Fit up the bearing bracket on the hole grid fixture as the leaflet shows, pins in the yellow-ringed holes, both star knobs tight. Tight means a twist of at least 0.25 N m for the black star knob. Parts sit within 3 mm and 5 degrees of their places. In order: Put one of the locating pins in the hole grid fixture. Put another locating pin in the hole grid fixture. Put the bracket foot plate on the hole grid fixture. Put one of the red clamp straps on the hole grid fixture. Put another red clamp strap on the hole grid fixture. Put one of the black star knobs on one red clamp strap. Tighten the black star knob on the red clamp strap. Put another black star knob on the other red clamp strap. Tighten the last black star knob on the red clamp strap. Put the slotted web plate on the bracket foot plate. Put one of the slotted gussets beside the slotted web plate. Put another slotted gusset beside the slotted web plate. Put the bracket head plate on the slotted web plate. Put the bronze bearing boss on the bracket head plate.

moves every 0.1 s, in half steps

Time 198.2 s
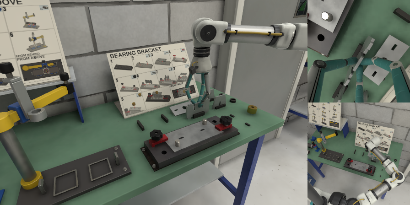C527 R543589407501600500457500590002t500491700i505505698m495505699e628524372

Rt500521491i485484491m514484491
Ri486483491m514483491
Ri487482491m513482491
hold
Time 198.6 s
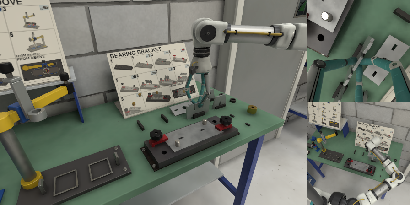C527 R543589407501600500457500590001t500491700i504504698m495504698e628524372

hold
R500476496
R498454494
R493428478
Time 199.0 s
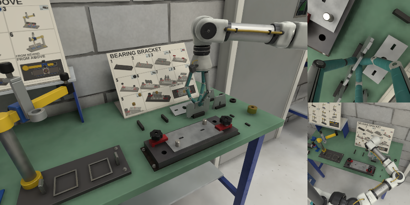C527 R543586407501600500457500590001t500490700i504503698m495503698e628523372

R485414458498500501500
R473418425497500499500e491466504
R463430398e486470504
R456448376e479476504
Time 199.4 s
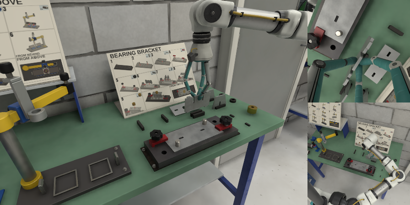C527 R539575397500600499457501590001t500490700i504503698m495503698e627518373

R453462364496500498500e474484505
R452474362e467490504
R454486365e463496505
R459506381496500498500e467504504
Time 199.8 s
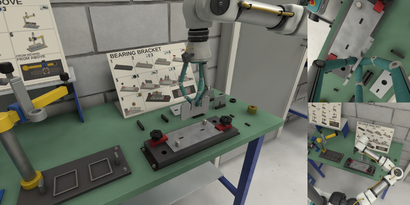C527 R532572376501600499457502590001t500490700i504503698m495503698e622516373

R466524403
R477538434
R485542462
R493530481
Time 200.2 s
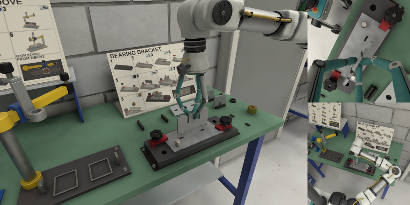C527 R529577366502600497457503590001t500490700i504503698m495503698e618518374

R497516492
hold
hold
hold
hold
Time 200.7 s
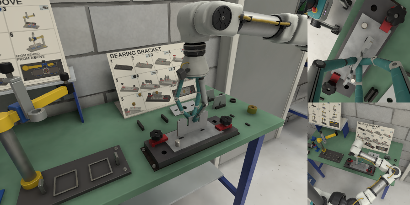C527 R529579366502600497457503590001t500490700i504503698m495503698e618520374

hold
R499498498497498499500
R499498498496498500500
R497502499
R499502498
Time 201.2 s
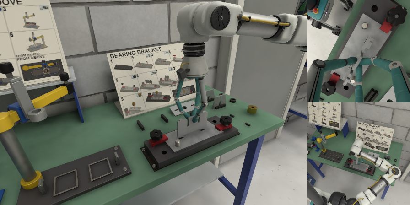C527 R528580366502600495457505590001t500490700i504503698m495503698e618520374

R499504498
R499506498
R499508498
R499508498
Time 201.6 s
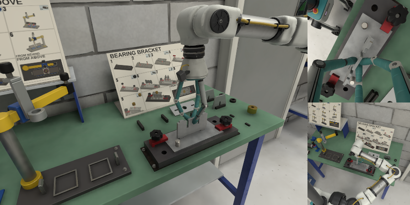C527 R528581366502600495457505590001t500490700i504503698m495503698e618521374

R499506498
R499506498
hold
hold
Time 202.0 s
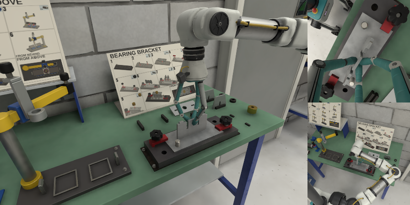C527 R528582366502600495457505590001t500490700i504503698m495503698e618522374

R499496498
hold
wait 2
R500496496
hold
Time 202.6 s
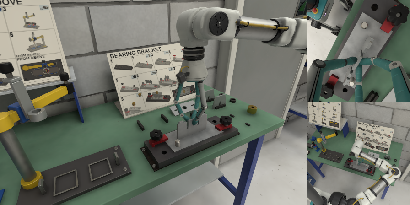C527 R528582366502600495457505590001t500490700i504503698m495503698e618522374

R500498496t500508497i496497498m504497498
Rt500503499i498499499m502499499
Rt500499500i501500500m500499500
Rm499499500
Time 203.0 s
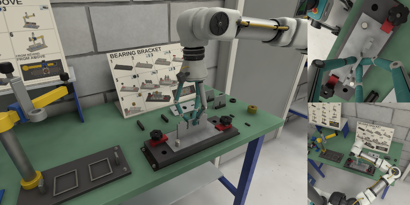C527 R528582366502600495457505590005t500488701i505505698m494504698e618522374

R499496498t500499500i501500500m499500500
R501478497t500499500i502500500m498501500
R502454499t500496500i504502500m496502500
R511434517t500491499i510505500m490505500
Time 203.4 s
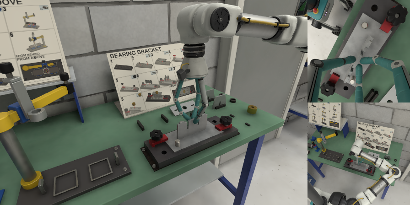C527 R529579366502600495457505590012t500484701i509506698m491506698e618521374

R521426544t500491499i511506501m489505501
R539444579m492504501
R550466608502500499500t500499500i504502501
R561490625
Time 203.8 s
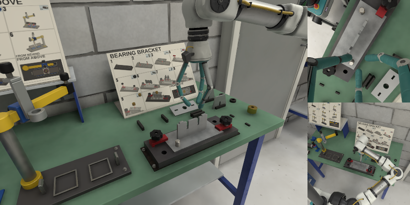C527 R534571378502600495457505590031t500477700i519511699m482511699e622517373

R567504635504500500500
R568512639
R569514641e536504493
R569516641506500501500e527502494
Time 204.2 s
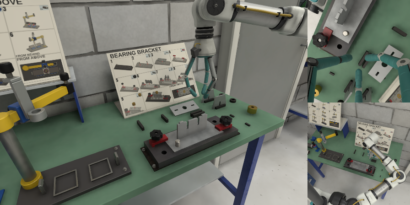C527 R543572397501600496457504590031t500478700i519511700m481511699e628518372

R568514639e517500496
R569512641m499500500e508502497
R571512640504500500500e496502500
R567516638504500500500e485504503
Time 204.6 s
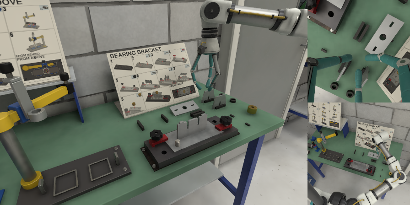C527 R553575419501600497457503590032t500478700i519511700m481511699e630517372

R563518628e476506503
R555524608506500501500e477506505
R542530585
R530526554
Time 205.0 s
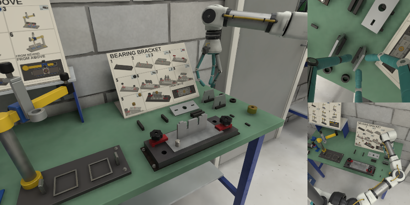C527 R563579439500600498457501590032t500478700i519511700m481511699e627518373

R516516528504500500500
R506506510
hold
hold
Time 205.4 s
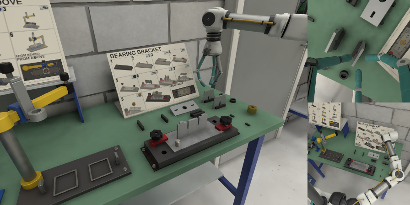C527 R564581441500600500456500590032t500478700i519511700m481511699e626519373

hold
R500508496
R500520496
R500532496
R500536496
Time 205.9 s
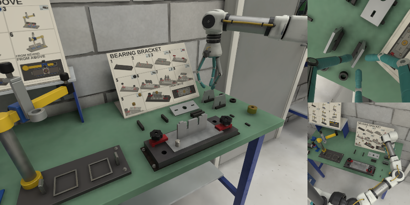C527 R564584441500600500456500590032t500478700i519511700m481511699e626520373

R500532496
R500526496
hold
hold
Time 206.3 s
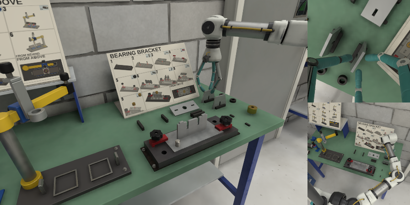C527 R564588441500600500456500590032t500478700i519511700m481511699e626522372

hold
hold
hold
Rt500513499i487492498m513493498
hold
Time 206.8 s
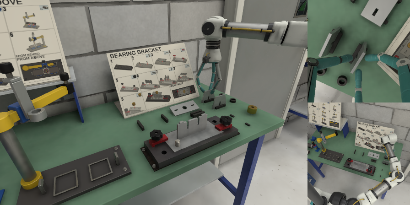C527 R564589441500600500456500590024t500481700i516509699m484509699e627523372

Rt500513499i487492498m513493498
Rt500513498i490494497m510494498
Rt500514497i486491495m513491496
Rt500516495i486488494m513489495
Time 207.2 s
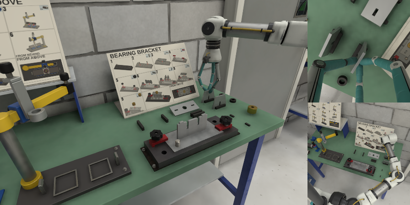C527 R564589441500600500456500590004t500491700i505505698m494505698e627522372

Rt500519493i486486492m514486493
Rt500521491i486484491m515484491
Ri487482491m514483491
Ri487481491m513482491
hold
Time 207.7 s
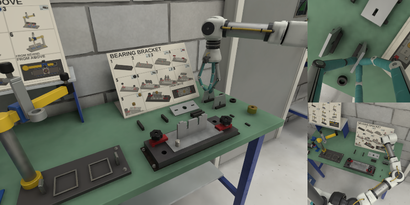C527 R564589441500600500456500590001t500490700i504503698m495503698e626522372

hold
R500476496500498500500
R497452492500492500500
R490426478502476499500
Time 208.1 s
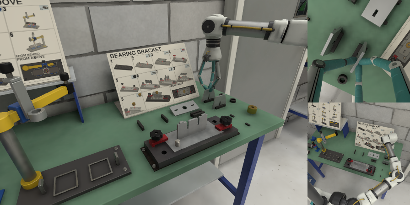C527 R564586441500600500455500589001t500490700i504503698m495503698e626522372

R481410455502460499500
R468412423502442499500e519466497
R456424398499432498500e523470495
R447440377499426498500
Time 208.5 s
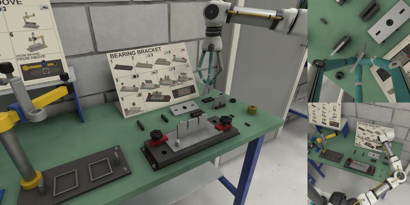C527 R560574430501600501431500572001t500490700i504503698m495503698e629517372

R444454367498424497500
R441462364499424498500
R440464362498424497500
R442466361498424497500e496486500
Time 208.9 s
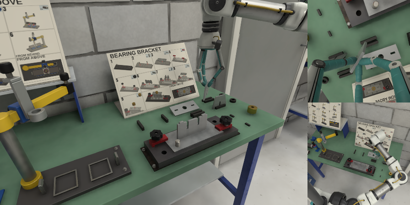C527 R551568410502600502408501540001t500490700i504503698m495503698e631515372

R441466360498422497500e491466501
R441466360498422497500e482458502
R441466360498422497500
R442468361498424497500e469462503
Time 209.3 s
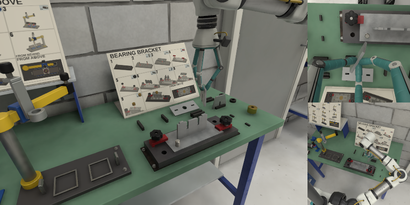C527 R542563390503600502400503500001t500490700i504503698m495503698e629510372

R443472366498426497500e463456502
R446480375496432498500e459464503
R453490390496440498500e462478503
R467508419497456499500e473496503
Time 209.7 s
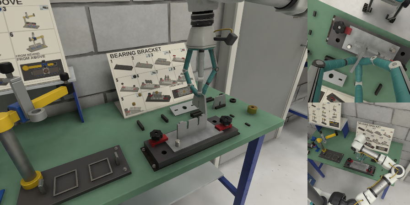C527 R535561373503600503405504469001t500490700i504503698m495503698e622504372

R480520446499472498500
R490520473
R496512486
R498504494498498501500
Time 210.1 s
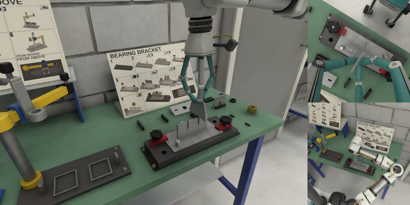C527 R532564367504600502410504457001t500490700i504503698m495503698e620505373

hold
hold
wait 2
R501498497502498499500
R502500499
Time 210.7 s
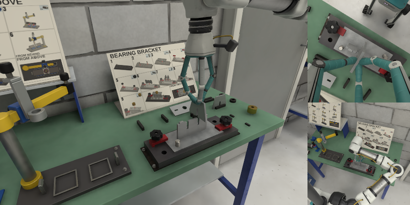C527 R532564367503600502410504457001t500490700i504503698m495503698e620505373

hold
R501502497
R501504497
R501508497
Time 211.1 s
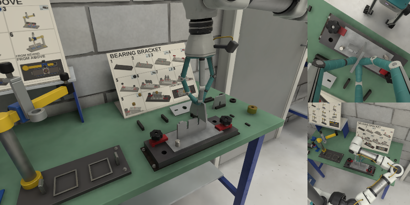C527 R532565367503600502410504456001t500490700i504503698m495503698e620505373

R501510497
R499512498
R499512498
R499512498
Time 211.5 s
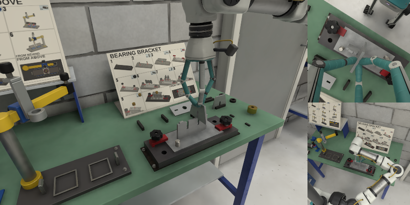C527 R533567367504600502410504456001t500490700i504503698m495503698e620507373

R498512497
R500512496
R500514496
R501514497
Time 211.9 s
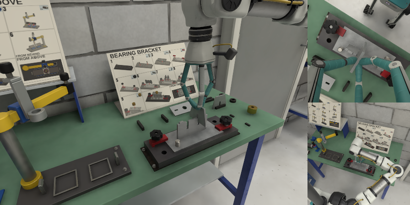C527 R533569367503600502410504456001t500490700i504503698m495503698e621508373

R499512498
R499512498
R499512498
R498512497
